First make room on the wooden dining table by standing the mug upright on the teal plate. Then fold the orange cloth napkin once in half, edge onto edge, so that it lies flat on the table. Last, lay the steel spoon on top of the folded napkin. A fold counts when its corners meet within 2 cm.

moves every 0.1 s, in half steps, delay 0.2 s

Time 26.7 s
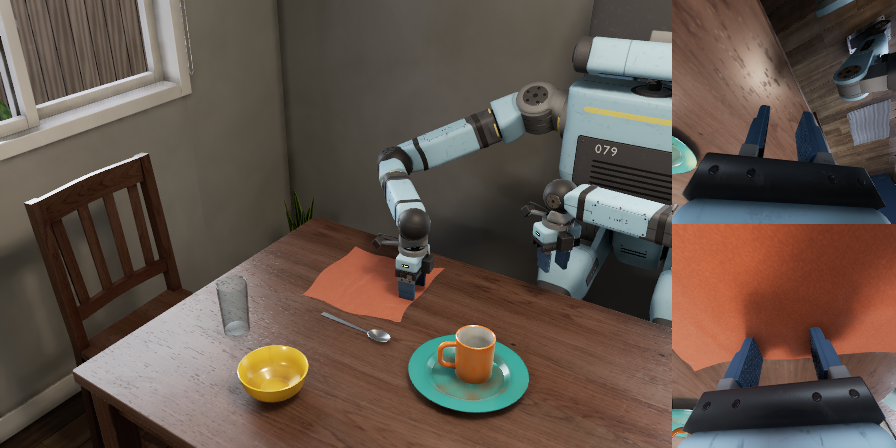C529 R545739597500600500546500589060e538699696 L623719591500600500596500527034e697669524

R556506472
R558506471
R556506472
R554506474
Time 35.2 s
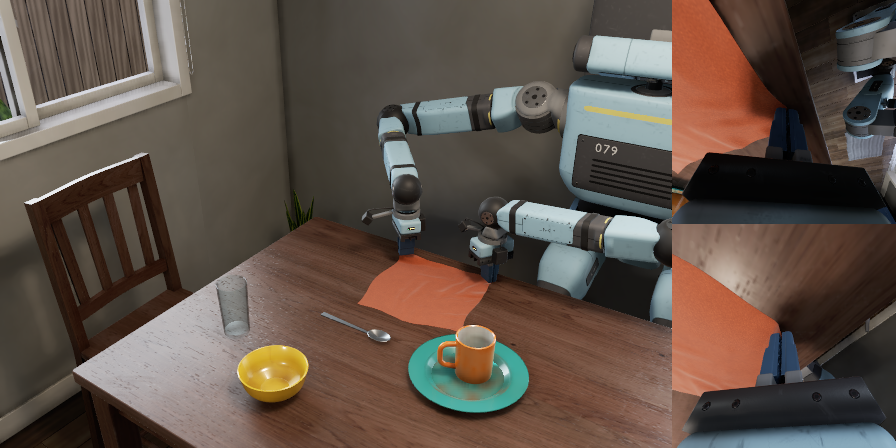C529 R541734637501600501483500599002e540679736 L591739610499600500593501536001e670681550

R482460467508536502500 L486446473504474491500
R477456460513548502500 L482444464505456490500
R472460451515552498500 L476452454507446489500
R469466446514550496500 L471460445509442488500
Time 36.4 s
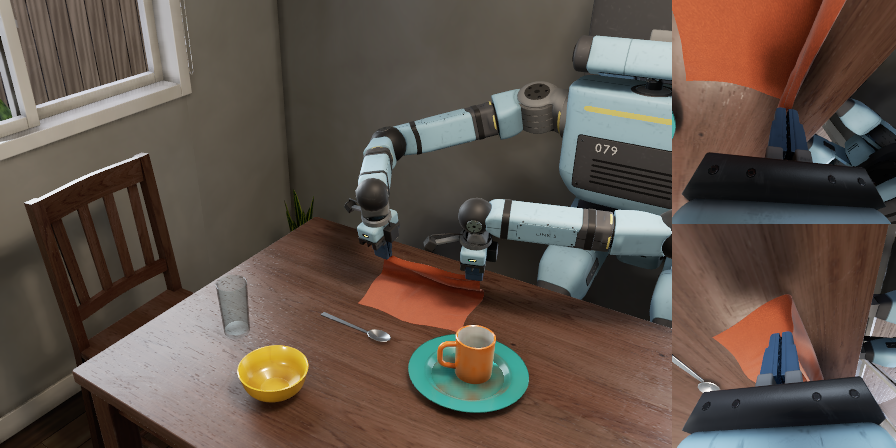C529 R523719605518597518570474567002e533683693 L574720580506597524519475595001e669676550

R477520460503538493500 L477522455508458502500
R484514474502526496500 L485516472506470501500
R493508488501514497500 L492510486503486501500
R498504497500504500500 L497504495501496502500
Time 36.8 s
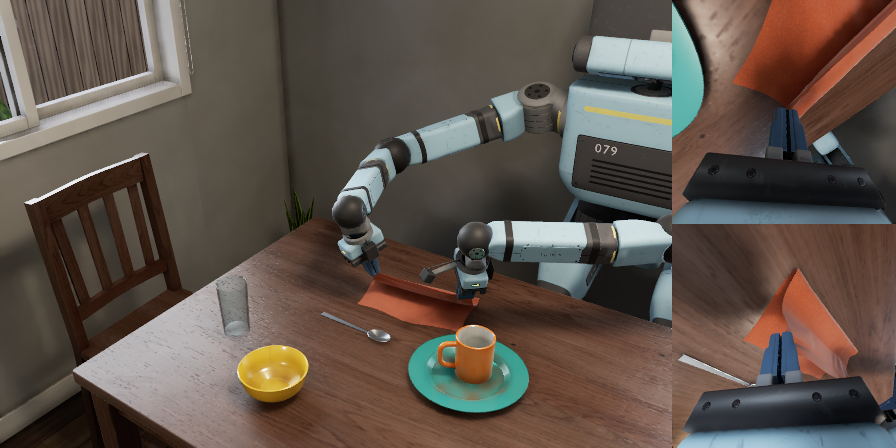C529 R517723595530594514585467541002e535685682 L568724568496594533486467593001e670680551

L500500500
hold
hold
hold
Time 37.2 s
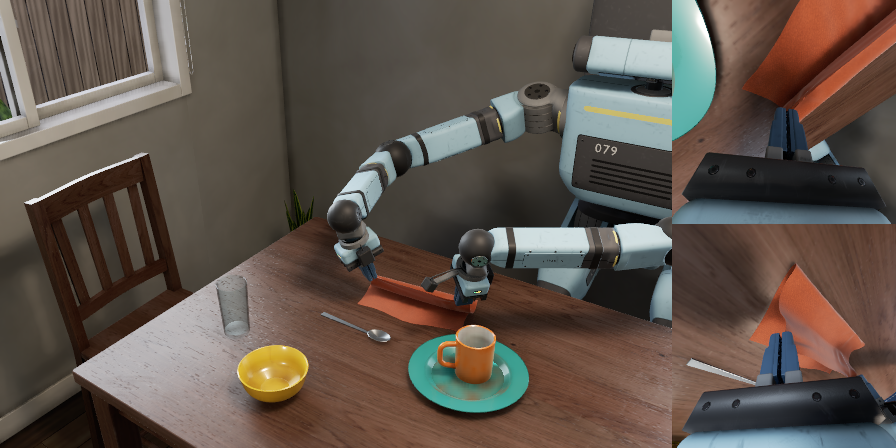C529 R516724594531594514586466537002e535686682 L567725567494594534482466592001e670680550

R493514488 L495512489
R488528477 L489526479
R486538473 L487536475
R486540478499500498500 L489536479
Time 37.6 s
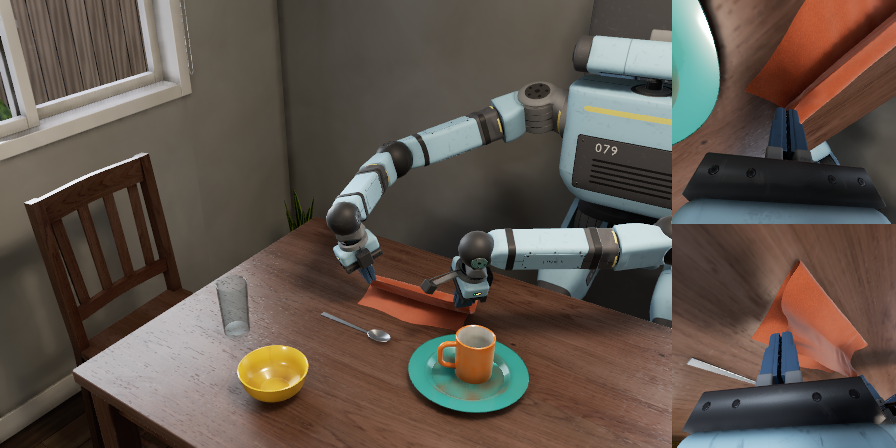C529 R515727591531594514586466538002e536687678 L566728565494594534482466592001e669681553

R489538483 L492534484
R493532488500500500525 L494530487498500501524
R497518495 L496516493
R499506498
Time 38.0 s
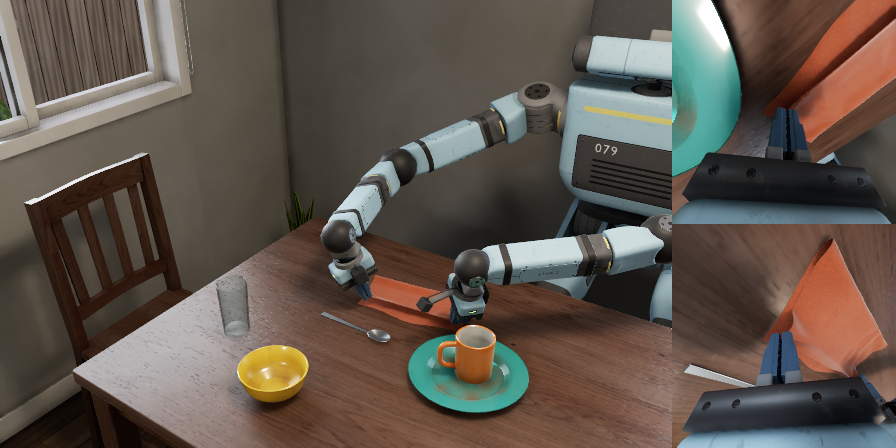C529 R513735587532594513586465538008e538689673 L564735561494594534483466592001e666683557

hold
R499496498499498503500 L502496499
R492480495494490506500 L503482493496500498500
R485460488490478511509 L507460489489500497540
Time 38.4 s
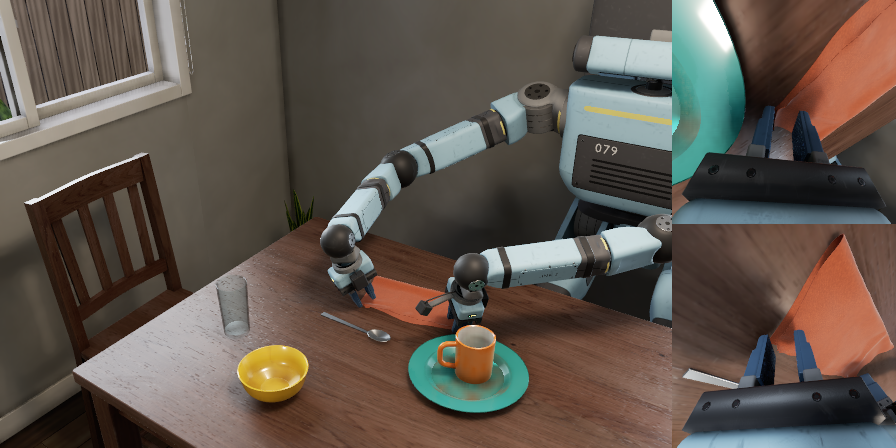C529 R512736587531594514586466538027e539689672 L564736561494594533483466592025e666683557

R484452463486466518500 L524442492482500497540e524464452
R485456434481458523500 L543434504479500497540e542462434
R491466416483456525500 L559434515478500495528e549460432
R493478413483458522500 L567438524478500495500
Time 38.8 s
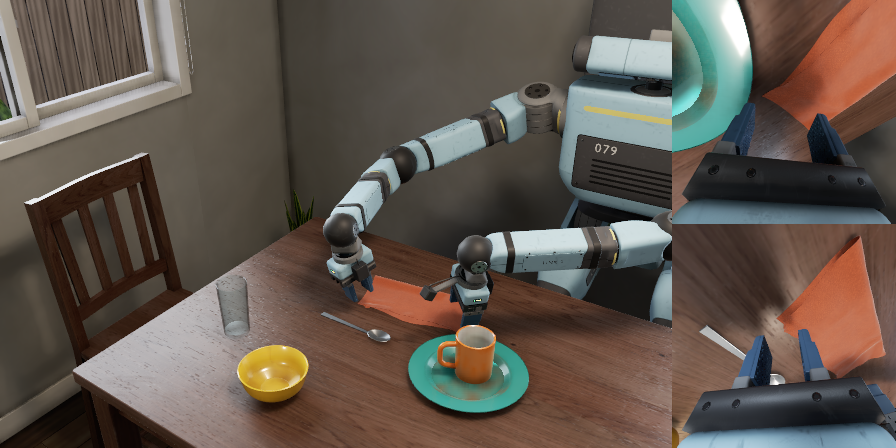C529 R509726579516598509577482561036e538684668 L569724560496598521482478596086e671676548

R497484427486468518500 L567442529478500495500
R496490448490478514500 L563446527481500495500
R498496473493488507500 L549458522485500495500
L532472513491500496500
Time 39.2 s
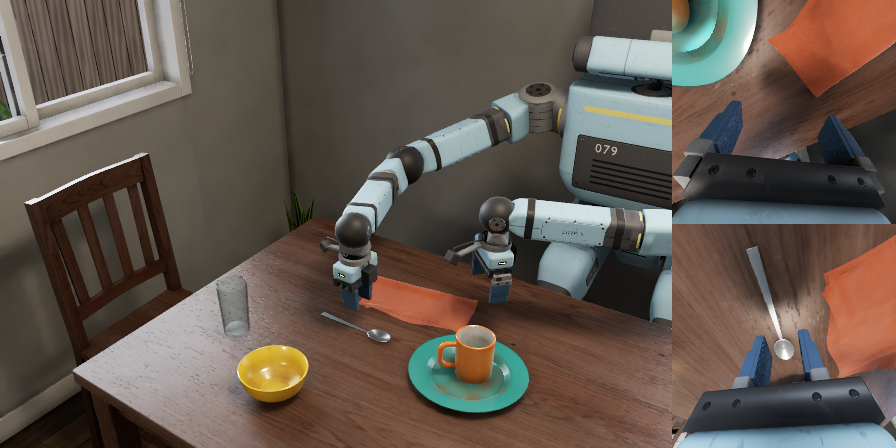C529 R508722563501600501561498579036e542681657 L584711565499600505481495598094e680668536

L516486507496500498500
L506496501499500498500
L501500502
hold
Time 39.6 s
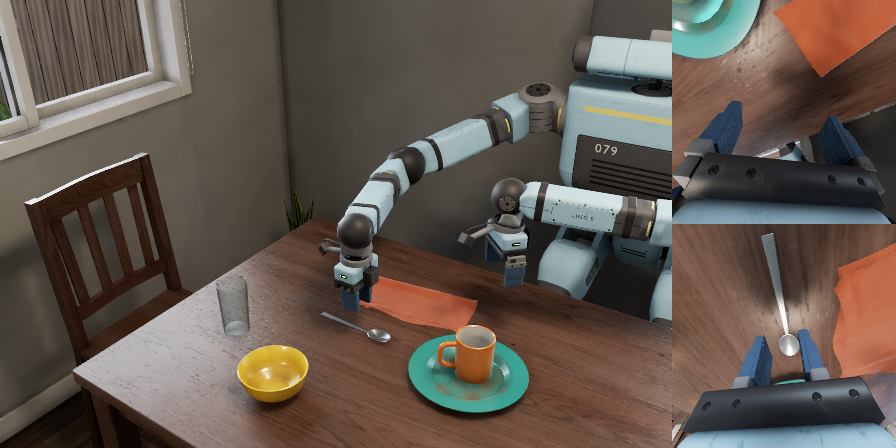C529 R508722562500600499559500581036e542681656 L588707567500600500481500598094e683665534

hold
hold
R497514502501500502495
R491528505
R486540508e500508504
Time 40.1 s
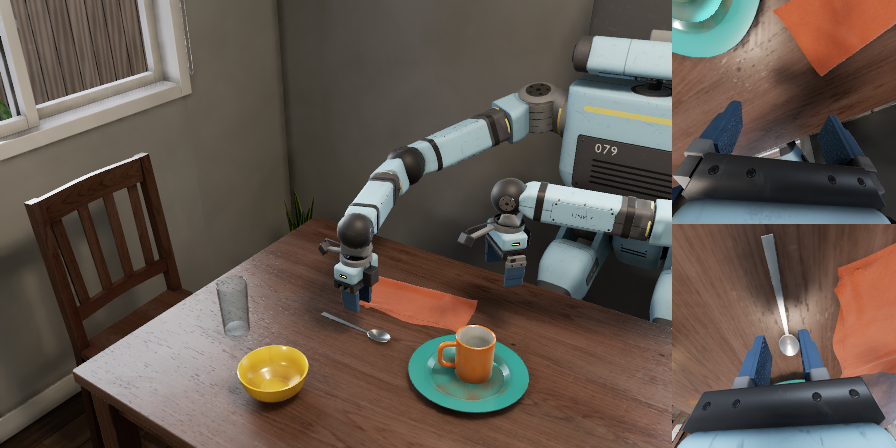C529 R508723562500600499559500580036e542681657 L588707567501600500481500598094e682665535

R486542511
R487536510500498500500
R491526505
R497514502
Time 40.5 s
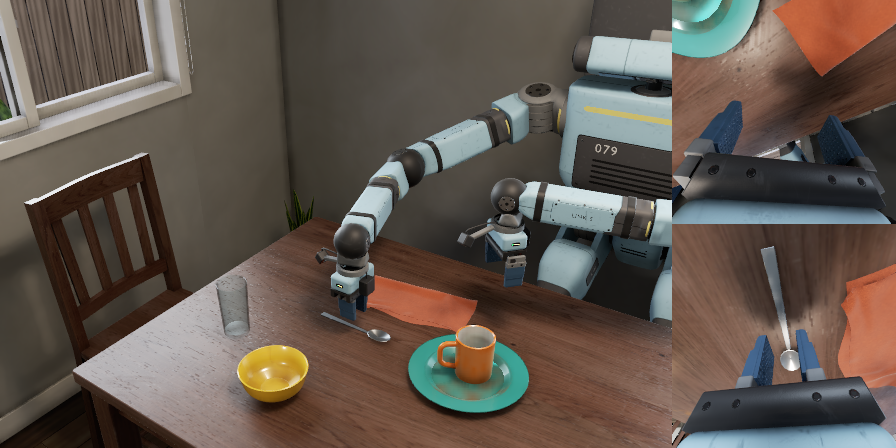C529 R505731564500600500559500581031e542684657 L588707567501600500481500598094e682665534

hold
R500500500
hold
hold
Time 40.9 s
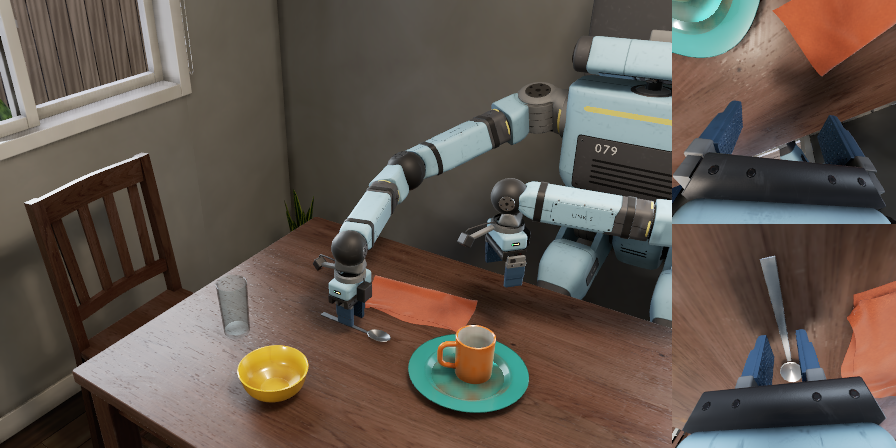C529 R504734565500600500559500581031e542684657 L588707567501600500481500598094e682665535

R500512500
R501522502
R501524502
R498518501
R500510500
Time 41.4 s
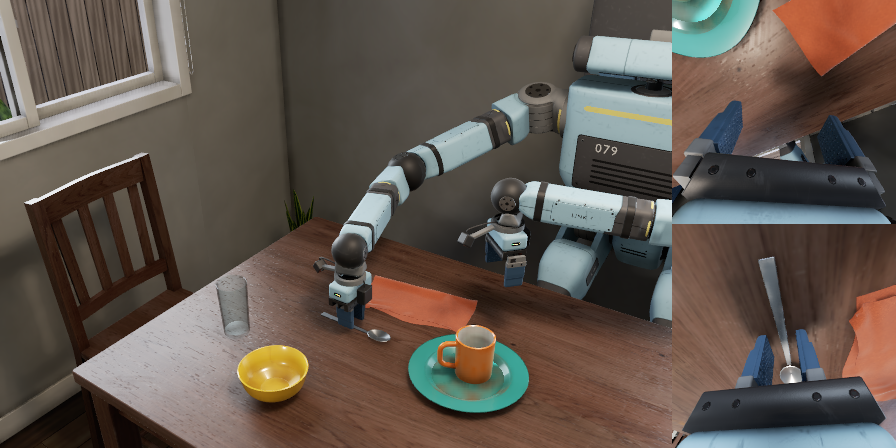C529 R504737565500600500559500581031e543686657 L588707567501600500481500598094e682665535

hold
hold
R500500500500500500470
hold
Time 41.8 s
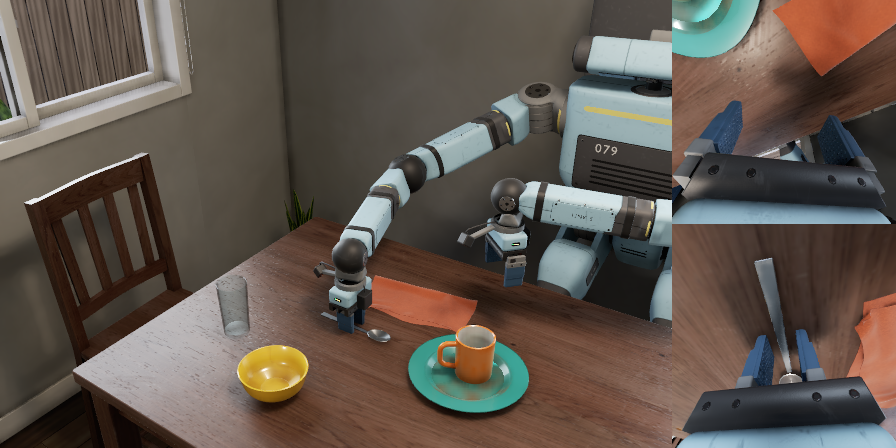C529 R504739565500600500559500581031e543687657 L588707567501600500481500598094e682665535

hold
hold
hold
hold
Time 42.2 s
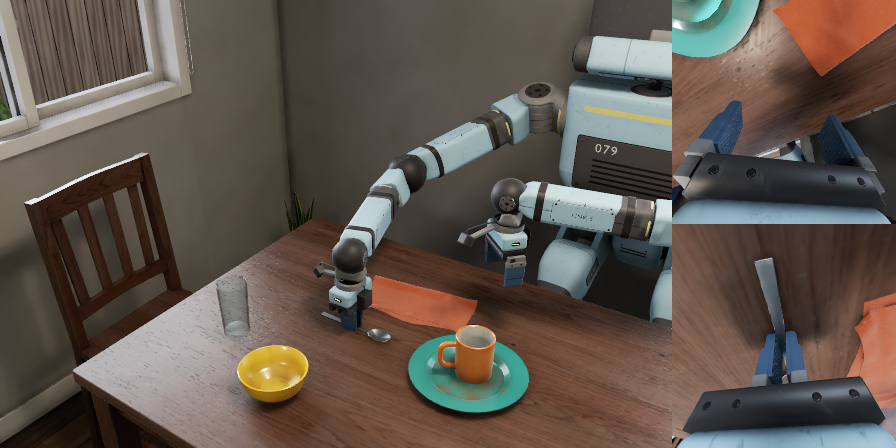C529 R504739565500600500559500581009e543687657 L588707567501600500481500598094e682665534

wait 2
R494480513 L480514503498500504460
R487462529 L457532506498500508460
R481458557 L436548511498500513462
R478464579 L422558511496500517500e457524545
R476478595501498497500 L413562512495500519500e455528553
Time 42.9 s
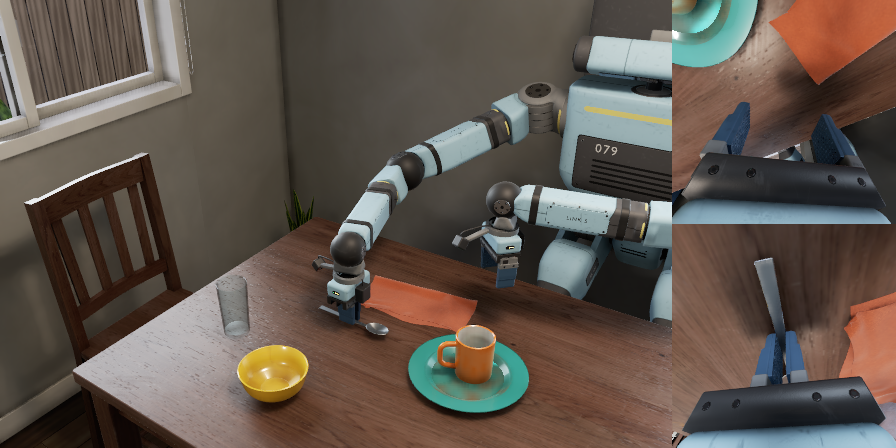C529 R503734570499600500559500581009e539685665 L582712568496600499481500598055e677668539

R476492602 L414562513495500519500e454530559
R476500606502496499500 L425560511497500518500e459530556
R476502606 L440554509498500515500
R479500603500498500500 L464548503
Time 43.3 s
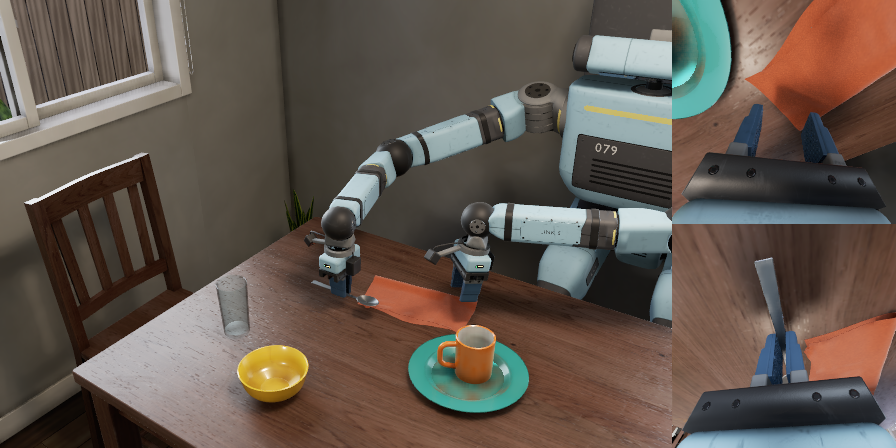C529 R497730591500600500558500582009e534683686 L563725571484599496481500598050e667674552

R479498595500496500500e495482588 L488542500
R484500576 L497532499
R489500551 L500522500
R494500525
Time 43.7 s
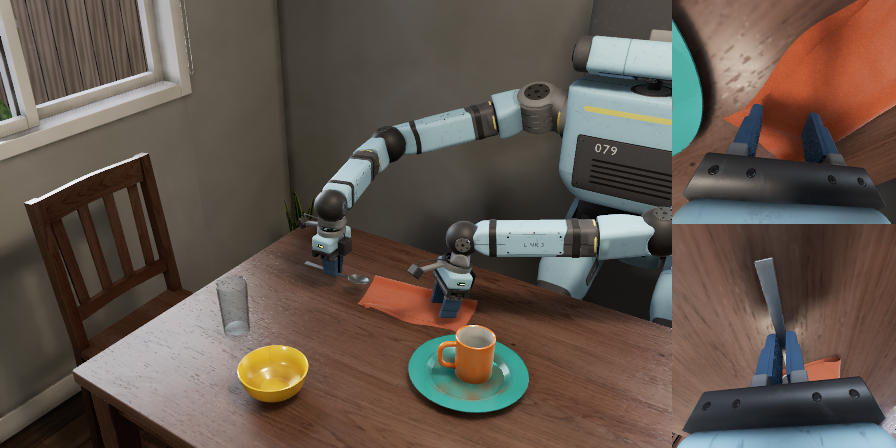C529 R493730612499600500555500583009e533681705 L557735571479598496481500598050e665679557

L500502500
R500500500
hold
hold
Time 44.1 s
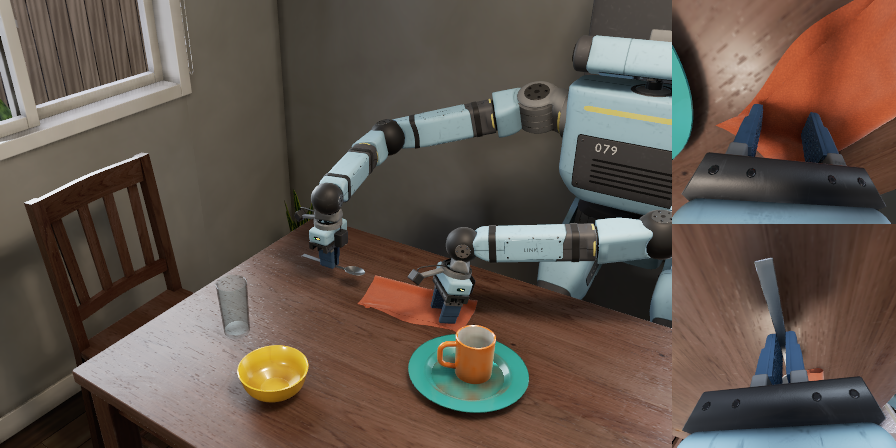C529 R492730617500600500555500583009e533680708 L557737572479598496481500598050e665680558

R499504522504494507500 L500502500
R499508543508490514500 L501502497500498500500
R499516543507490512500 L500502500
R503524531505490509500
R509524515503492505500 L500502500
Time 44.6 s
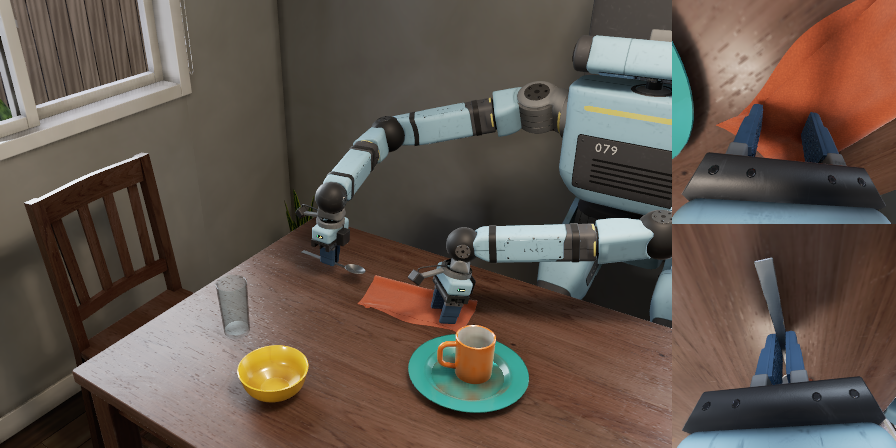C529 R491732624492600504550500586009e534679714 L557738571479598496480500598050e665680558

R512518504501496502500
R514510496
R515504491
R517500489
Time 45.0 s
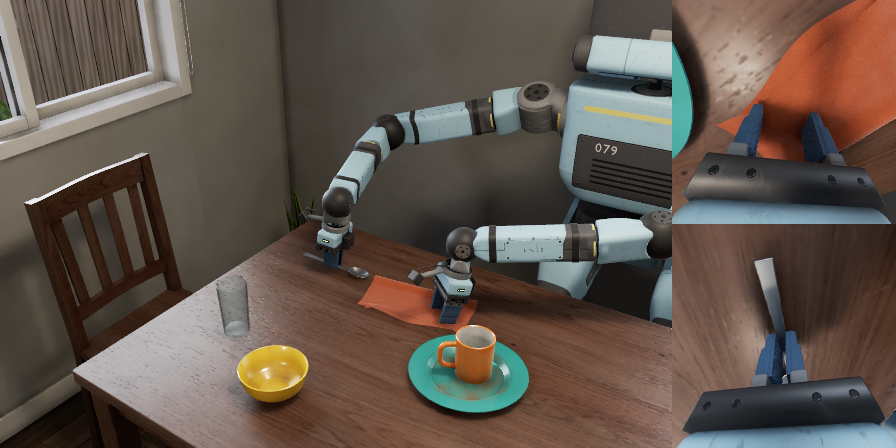C529 R494736626490599505547500588009e534680716 L557738572479598496480500598050e665680558

R515498491
R513498490
R511500488
R510500486
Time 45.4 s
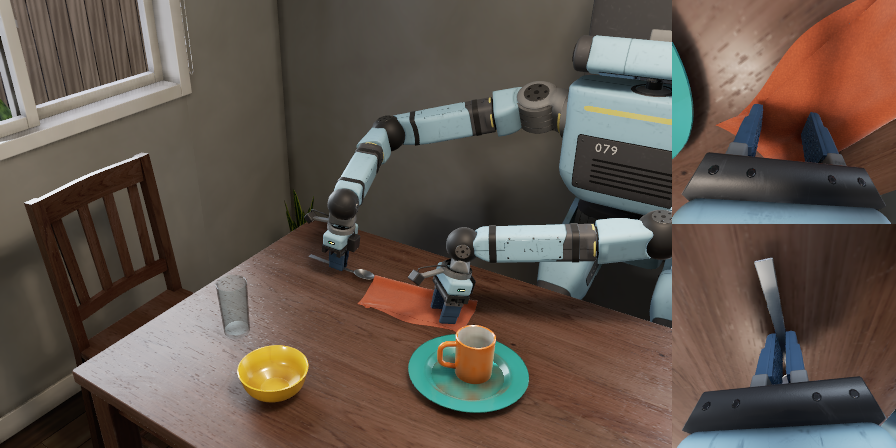C529 R497735624490599506547500588009e534680715 L557738572479598496480500598050e665680558

R508498486500502500500
R507498484
R506500487
R505500492
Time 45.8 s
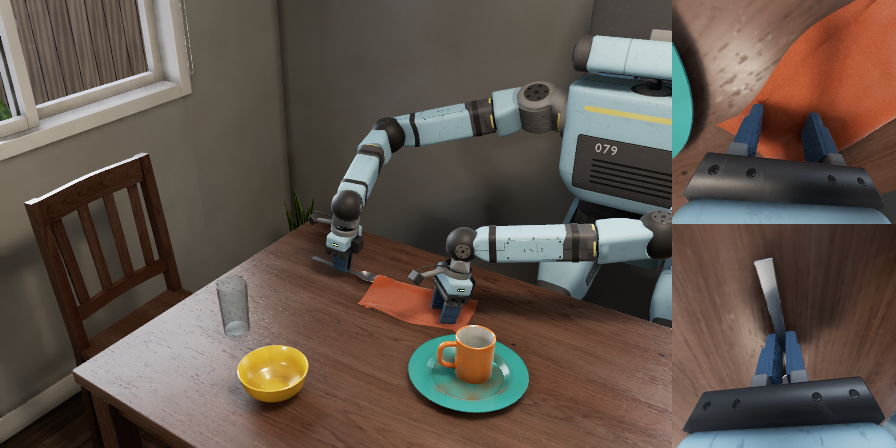C529 R499735620490599506548500588009e534681713 L557738572479598496480500598050e665680558

hold
hold
hold
R492496510
R486492518
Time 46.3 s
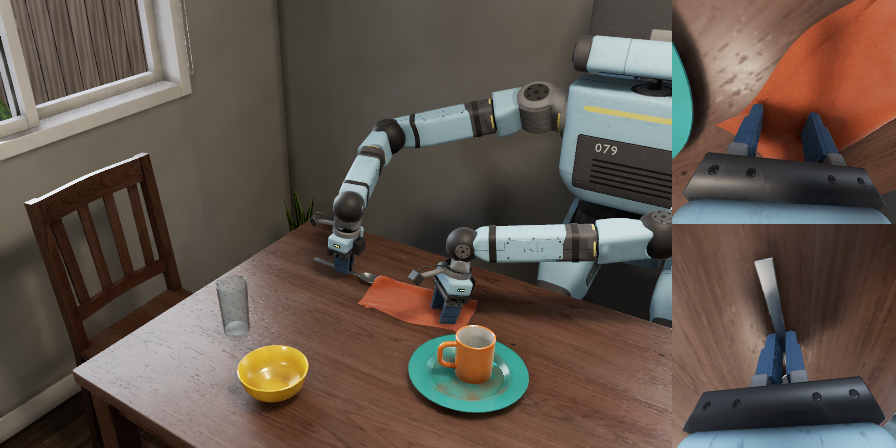C529 R500735619490599506548500588009e534681712 L557738571479598496480500598050e665680558

R483492522
R481492523
R480488522
R479484520
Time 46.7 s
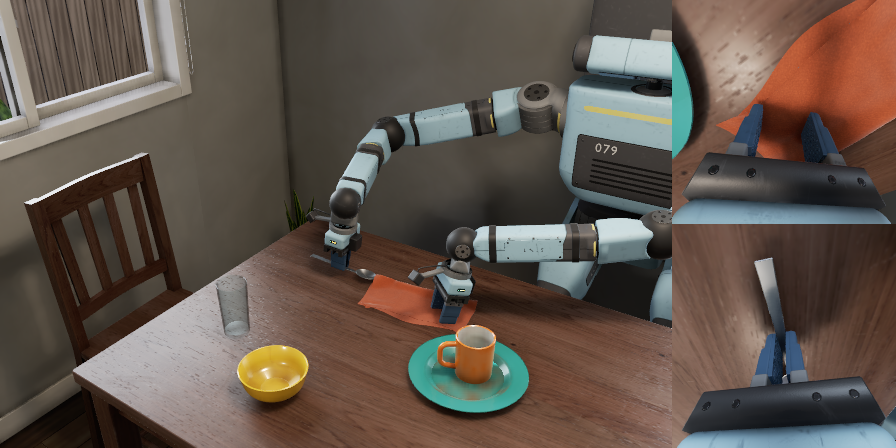C529 R497734623490599506548500588009e534680716 L557738571479598496480500598050e665680558

R477478516
R478476514500502500500
R485484507
hold
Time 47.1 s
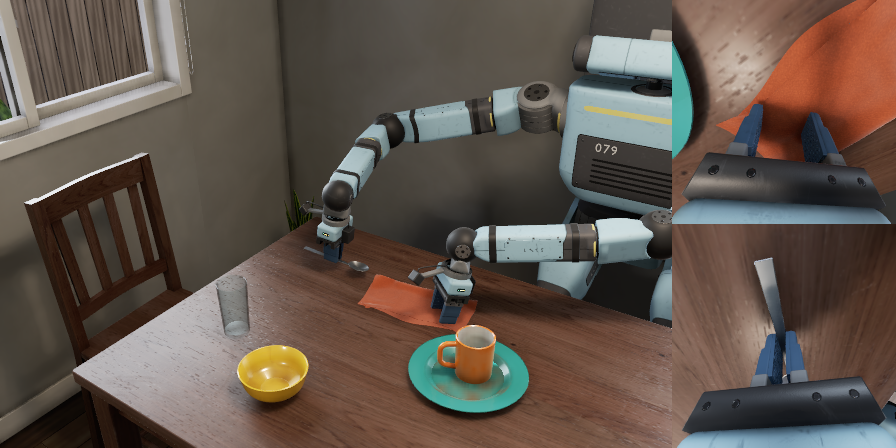C529 R492730628490599506548500588009e534678718 L557738572479598496480500598050e665680558

R500500500
hold
R501500497 L500500500
R508498483500502500500 L504484507
R517496466499504498500 L508466514500498500520
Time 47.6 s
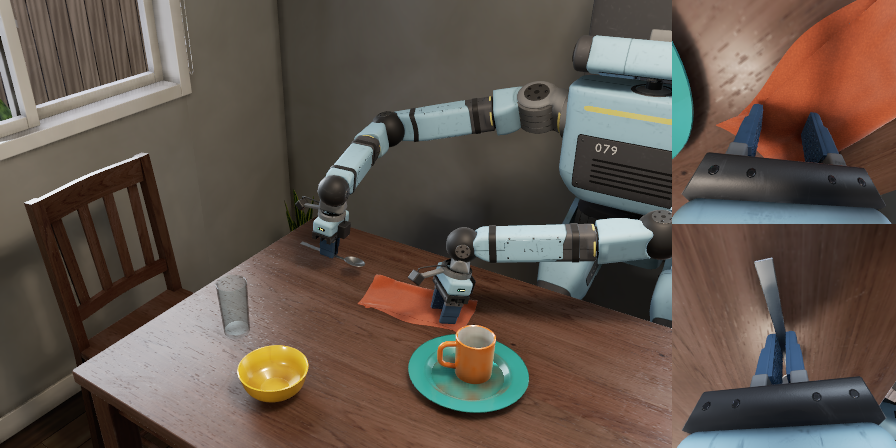C529 R491728628490599506549500587009e534678718 L557738572479598496480500598050e665680558

R526494446498504497500e494502459 L512466519504480495500
R531494432498506497500 L514480522506460491500
R534494422498506497500 L515494528508450490500e492494510
R538496420497506495500 L517498527509446488500e491494512
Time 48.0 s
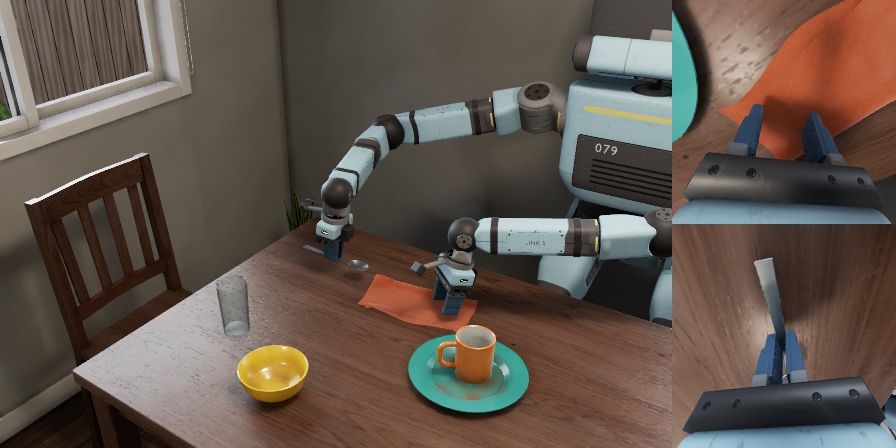C529 R495727619492600505551500586009e533679709 L559732575481598495470499595066e665678557

R538500420495508496500 L518500529510444486500e491500515
R537506419495508496500 L516502530509446488500e491504515
R537512419497506495500 L514504527509448488500
R538516420497506495500 L512508523508454490500
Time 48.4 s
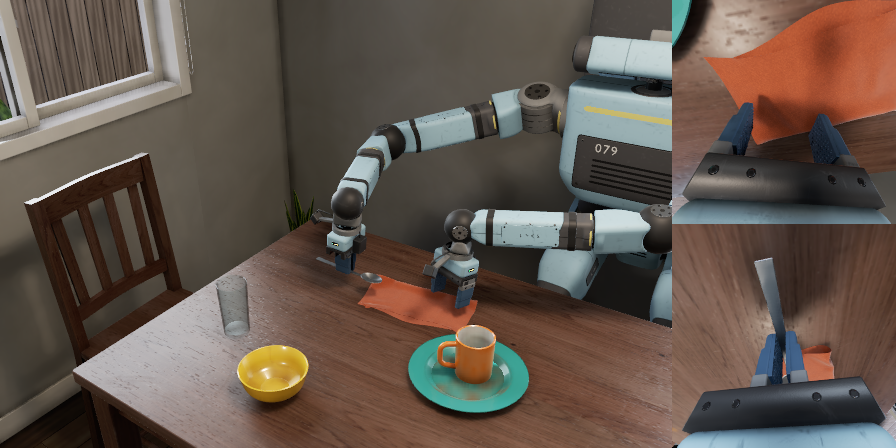C529 R503727601495600503556500583009e533682694 L563731581492600497433497575070e663678559

R535516427497508495500 L510514520506468494500
R531514436496506498500 L509520518502484496500
R523512450497504499500 L507526512501494497500
R515508467499502498500 L505528509
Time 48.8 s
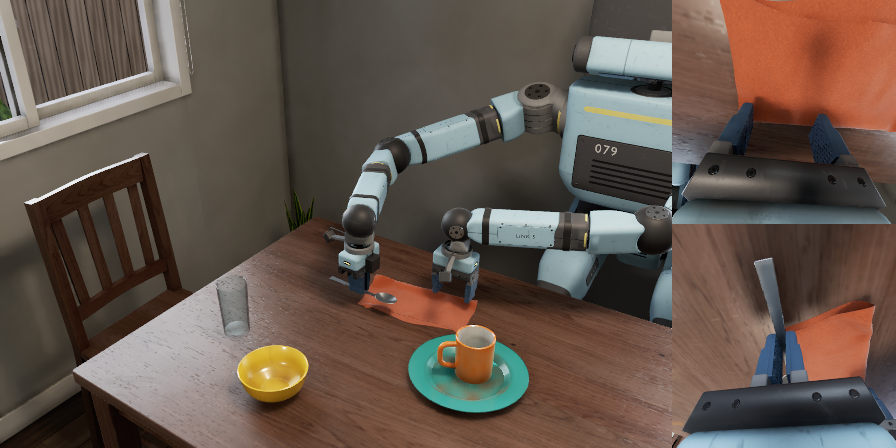C529 R511730584499600501560500580009e536686680 L565734586499600500414499552070e662681562

R508504483499502498500 L502520503
hold
hold
hold
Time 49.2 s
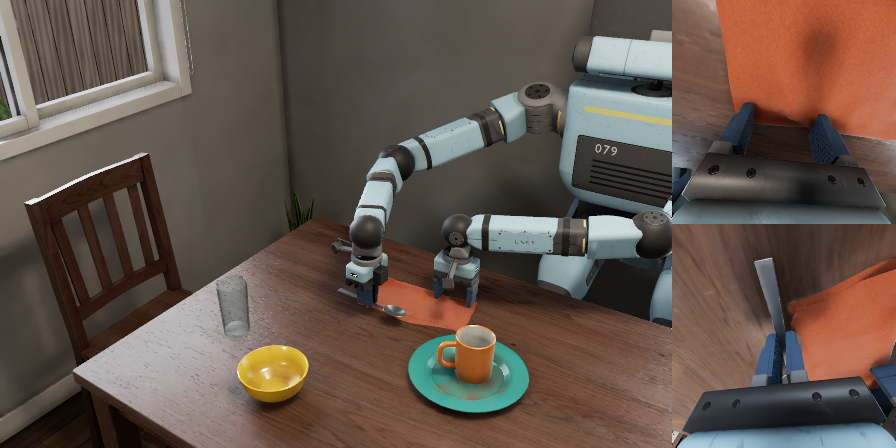C529 R514732578500600500562500578009e537687676 L566738588500600500414500550070e663683562

hold
L500502500
hold
L500504500
hold
L505504497
L509504495
L512506493
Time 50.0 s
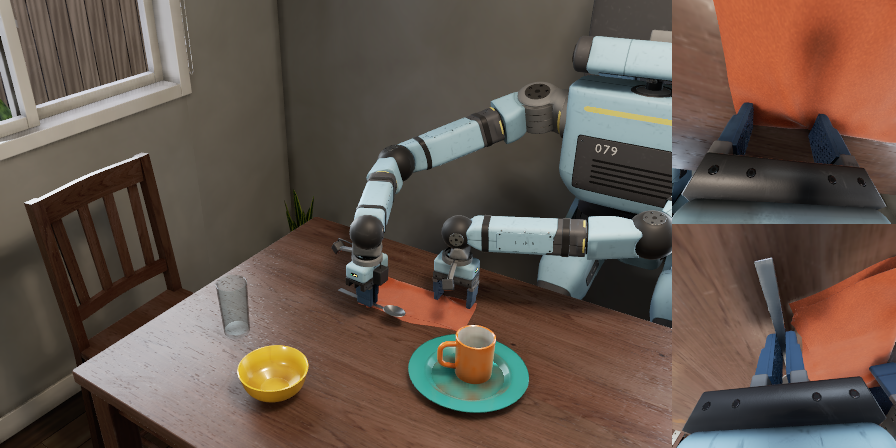C529 R514732578500600500562500578009e537687676 L567738587500600500414500551069e663683562

L512504493
L512506493
L510506494
L507506496
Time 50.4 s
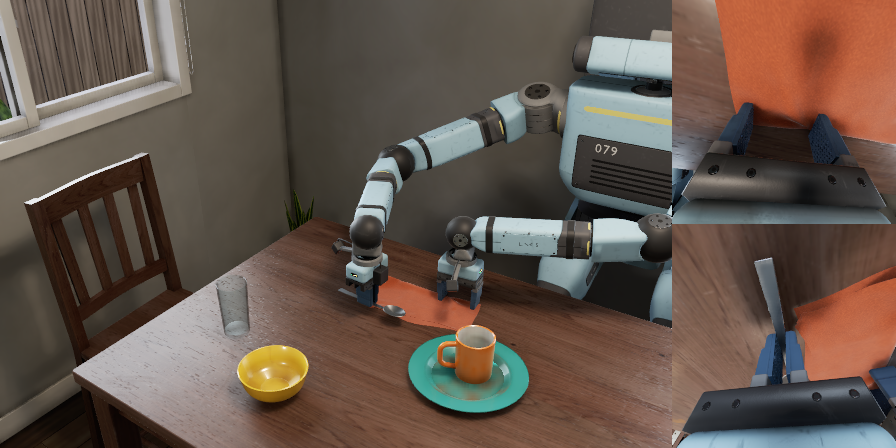C529 R514732578500600500562500578009e537687676 L569738586500600500414500551069e665684559

hold
hold
R506508499491500505500
R515516498485500509500
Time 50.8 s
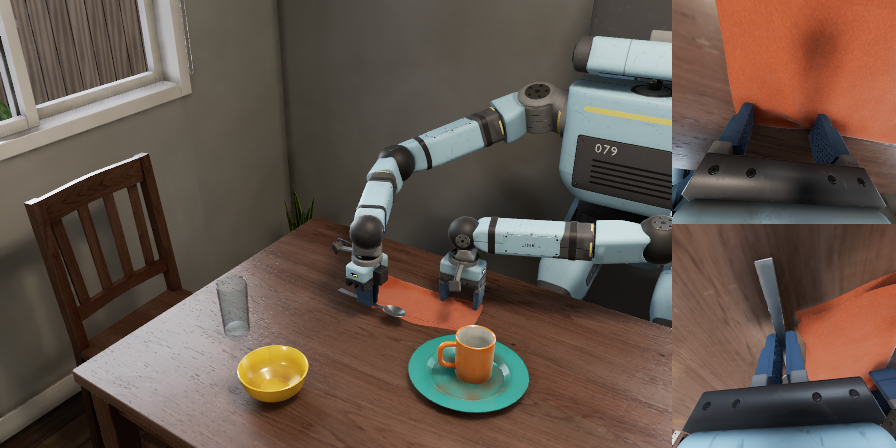C529 R514732578500600500562500578009e537687676 L570738586500600500414500551069e665684558

R514518500483502511500
R513516499485502509500
R509514499
R503514501497500502500
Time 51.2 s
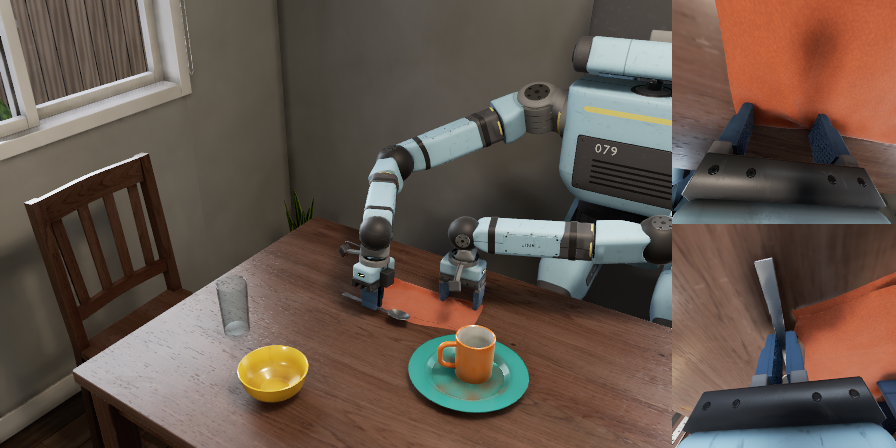C529 R517735578492599488562514577009e537690682 L570738586500600500414500551069e665684558

R499514498
R500514500
hold
R500504500
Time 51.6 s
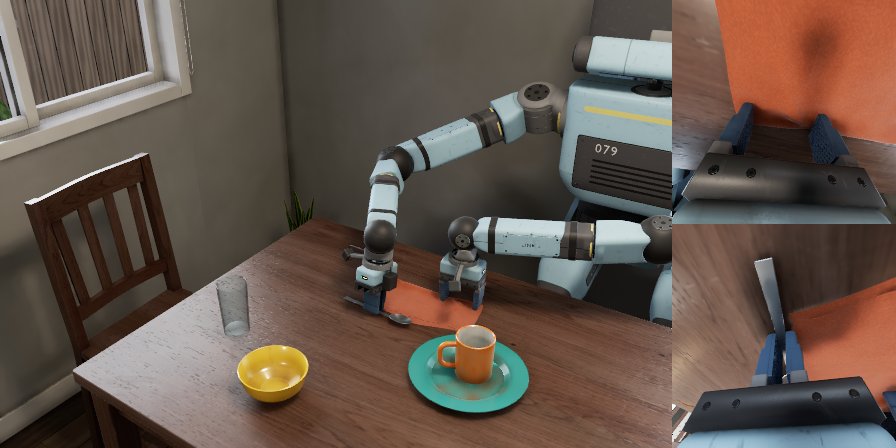C529 R517738578491599487562516577009e537691683 L570738586500600500414500551069e665684558

R496506500
R493506500
R489506502
R486506504e497492499
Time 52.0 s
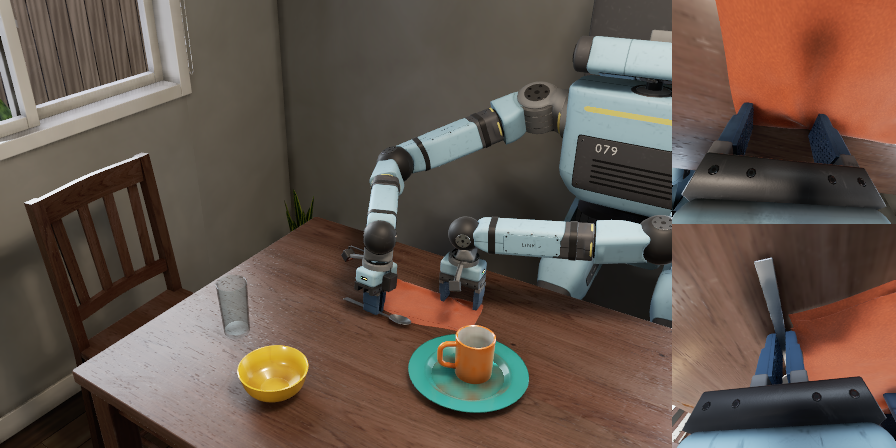C529 R517738578491599487562516577009e537691683 L570738586500600500414500551069e665684558

R486504504
R487504506
R487504506
R487506506
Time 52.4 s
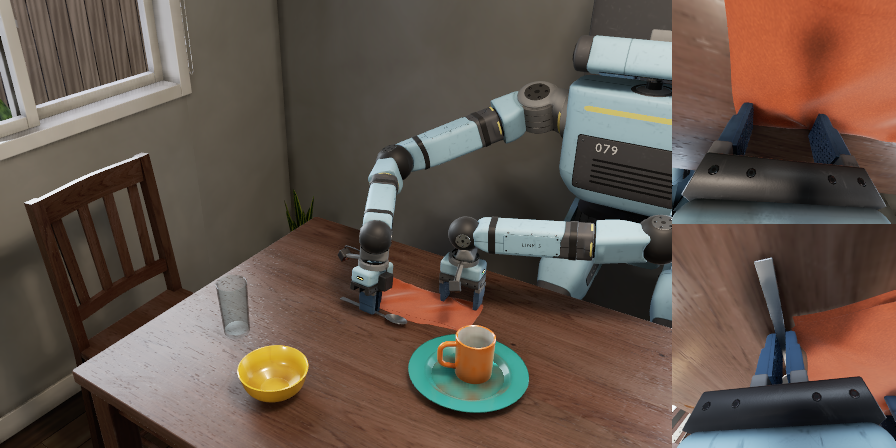C529 R514738579491599487562516577009e536690683 L570738586500600500414500551069e665684558

hold
R496502500
R497490499
R498476497
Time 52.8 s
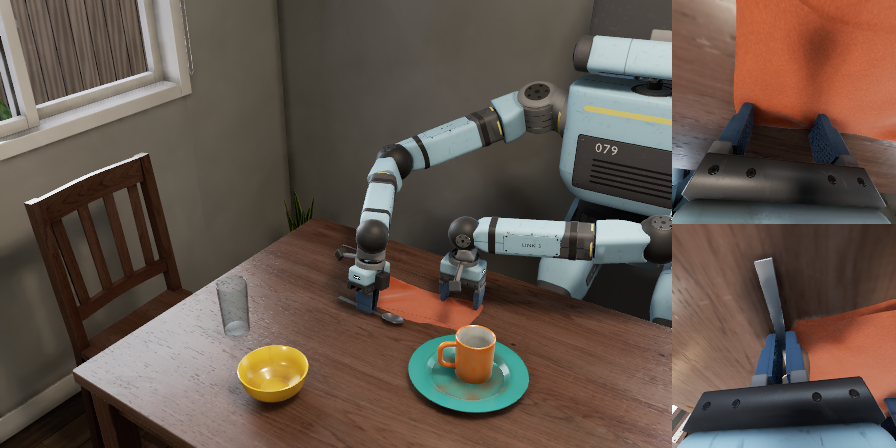C529 R513738579491599487562516577009e536690684 L570738586500600500414500551069e665684558

R499470494
R500474493
R501486494
hold
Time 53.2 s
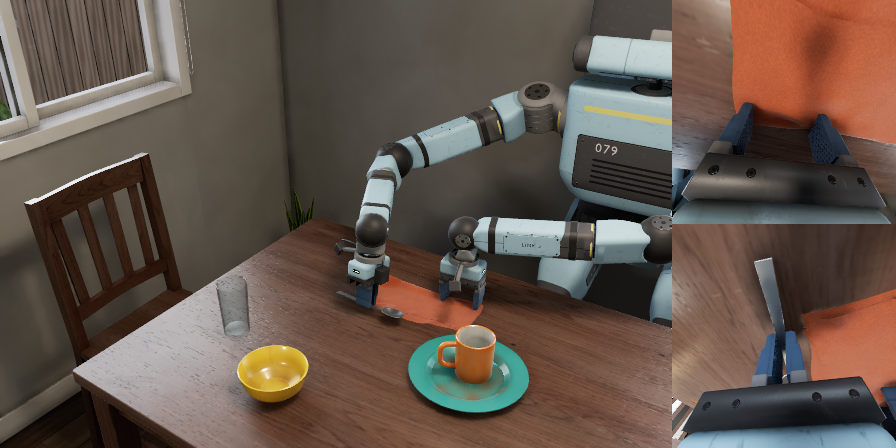C529 R513732578491599487562516577009e536688683 L570738586500600500414500551069e665684558

hold
hold
R488508484512498493500 L501486497
R478516471519498486500 L501468497498502501490
R481520474518498487500 L502464496500510500490
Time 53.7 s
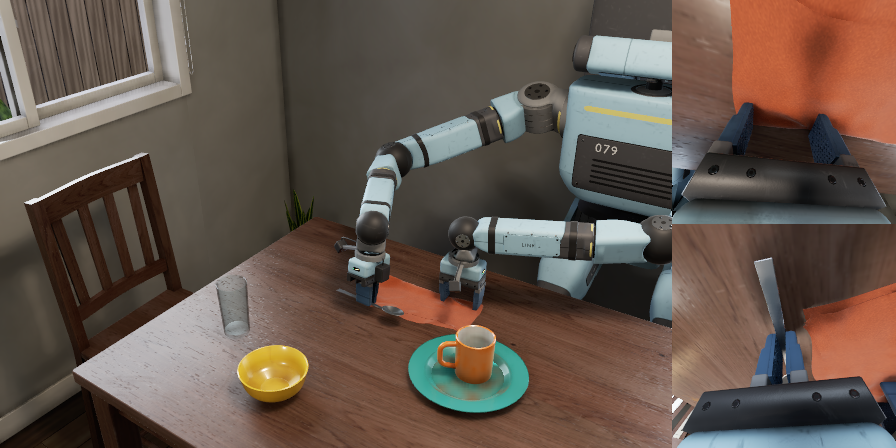C529 R513732578492599488562515577009e536688679 L570738586500600500414500551070e666683558

R489520486512498493500 L507472496500520500468
R495520491 L508484497500536500500
R498522497502500499521 L505492497500550500500
R500516500 L505496497500558500500e504488491
